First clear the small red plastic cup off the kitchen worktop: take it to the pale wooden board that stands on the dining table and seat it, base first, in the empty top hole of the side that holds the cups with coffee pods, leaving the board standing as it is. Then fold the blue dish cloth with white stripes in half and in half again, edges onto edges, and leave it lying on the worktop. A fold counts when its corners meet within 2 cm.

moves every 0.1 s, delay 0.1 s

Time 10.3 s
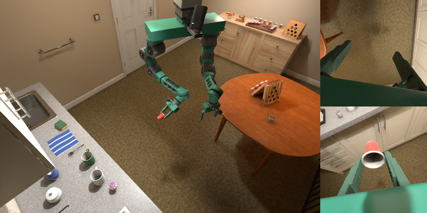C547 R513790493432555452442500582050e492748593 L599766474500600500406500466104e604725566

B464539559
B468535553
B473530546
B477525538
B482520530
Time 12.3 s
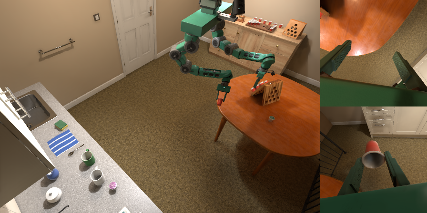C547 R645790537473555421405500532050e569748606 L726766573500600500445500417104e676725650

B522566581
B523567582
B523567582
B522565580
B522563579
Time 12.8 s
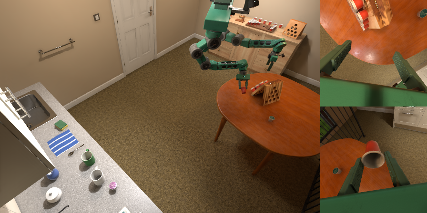C547 R707790579499555417400500502050e614748621 L773766638500600500473500404104e702725696

B521561576
B520557571
B519553566
B517548560
B516543553
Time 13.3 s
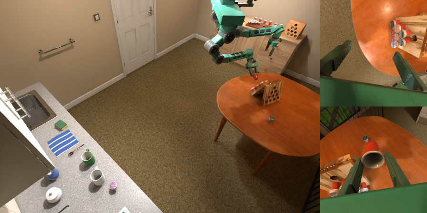C547 R748790629520555419403500475050e647748645 L796766703500600500499500400104e712725740

B514538547
B512531539
B509523530
B507517521
B504510512
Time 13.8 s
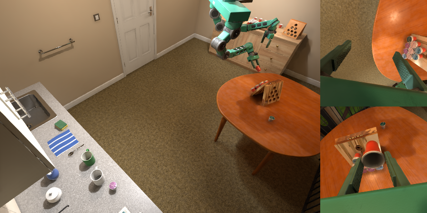C547 R763790658531555423407500462050e661748660 L801766738500600500512500401104e713725763

hold
hold
hold
hold
R511509496503500501500
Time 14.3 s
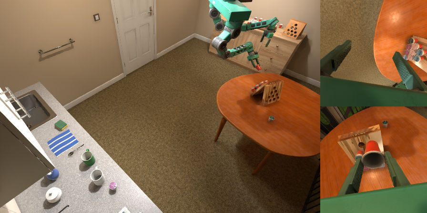C547 R763790659532555423408500462050e661748661 L801766740500600500513500401104e713725765

R523519490506501503500
R533527486509501504500
R538531484511501504500
R539533483512501504500
R537531483511501504500
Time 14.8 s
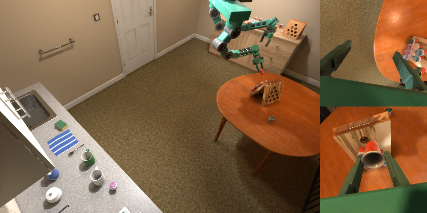C547 R780804652526569432407500464050e674752667 L801766740500600500513500401104e713725765

R529526483508500503500
R520522484
R512518484502499500500
R508516484501500500500
R505509489
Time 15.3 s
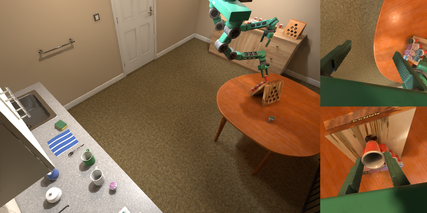C547 R790815643523575438407499464050e683754667 L801766740500600500513500401104e713725765

hold
hold
hold
R500500500
R500501498
R501502496
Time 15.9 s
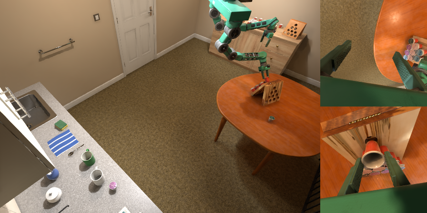C547 R791816642523575438407500464050e683754667 L801766740500600500513500401104e713725765

R501503495
R502502495
R502502495
R502501495
R502501496
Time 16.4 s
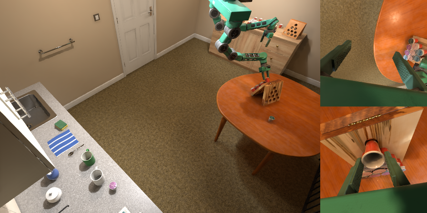C547 R792818639523575438407500464050e684754667 L801766740500600500513500401104e713725765

R501501497
R501501498
R501500498
R501500498498499499500
R500501499495499498500
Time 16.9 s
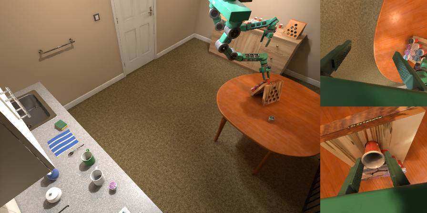C547 R792818638524575438407500464050e684754667 L801766740500600500513500401104e713725765

R499503500493500497500
R500502501493501497500
R501502500493500497500
R501502499493500497500
R500503499494500498500
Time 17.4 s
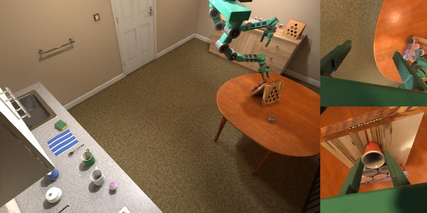C547 R792819638527565429407500464050e684756668 L801766740500600500513500401104e713725765

R501503498495500498500
R501503497495500498500
R501504496495500498500
R501504497496500498500
R502503497
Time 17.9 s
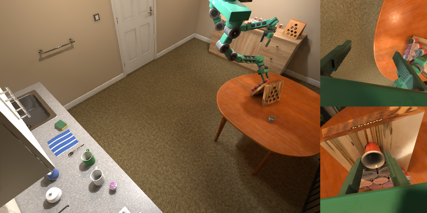C547 R793821636529557423407500464050e685757668 L801766740500600500513500401104e713725765

R501502497499500500500
R501501497499500500500
R501501498
hold
R500500499
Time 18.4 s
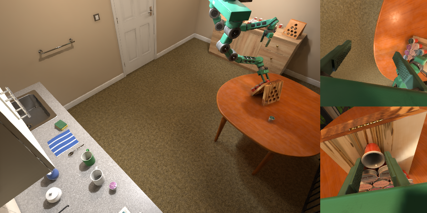C547 R793822635530555422407500464050e686757668 L801766740500600500513500401104e713725765

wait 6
R500500499500500500516
hold
hold
hold
hold
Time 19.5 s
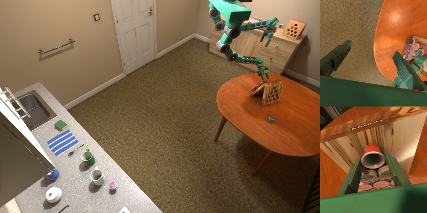C547 R793822634530555422407500464060e686757668 L801766740500600500513500401104e713725765

hold
R499498502
R496494509
R494489515
R493484518
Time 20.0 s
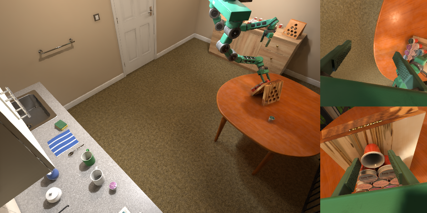C547 R792820637530555422407500464066e684757668 L801766740500600500513500401104e713725765

R493481517
R494481515e495493501 Le500501500
R495485511
R498492506
hold
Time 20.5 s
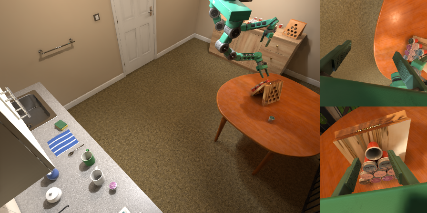C547 R789811645530555422407500464066e682755669 L801766740500600500513500401104e713725765

hold
hold
R498486504500500500534
R496472506500499501500
R496465498502495503500
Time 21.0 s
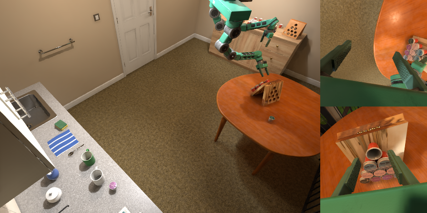C547 R788805646530556422407499463066e680754668 L801766740500600500513500401104e713725765

R495469485503490507500
R495478469505484512500
R496488459507479516500
R497493453508476516500
R496493452508476516500
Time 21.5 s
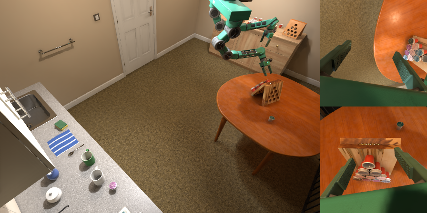C547 R786795630538571440425486436100e668750665 L801766740500600500513500401104e713725765

R495494453507476516500
R495494453507476516500
R493495452507476517500
R493493451508476517500
R493493452508476517500
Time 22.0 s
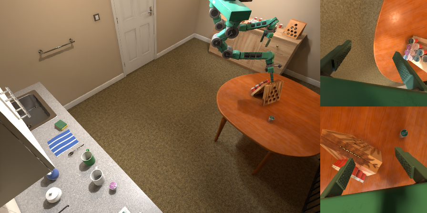C547 R782792604533589468465480408100e675745662 L801766740500600500513500401104e713726765

R492493452507476517500
R491493453507477517500
R491493455507478516500
R492493457506479514500
R492493460505481513500
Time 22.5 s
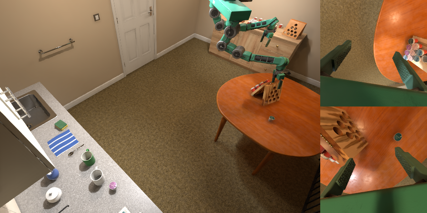C547 R778789580514599492510490401100e695734643 L801766740500600500513500401104e713726765

R493494465505483512500
R495494472504486509500e523483472
R496495481502491506500e515491481
R497498491501496503500e507496491
R499499497500499501500e502498497
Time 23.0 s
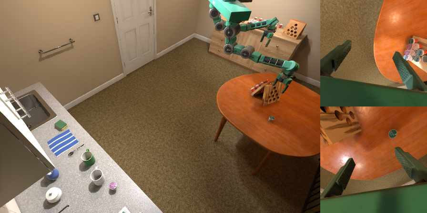C547 R775786567500600500531500405100e705726631 L801766740500600500513500401104e713726765

Re501501500
hold
hold
B499499499
B495496496
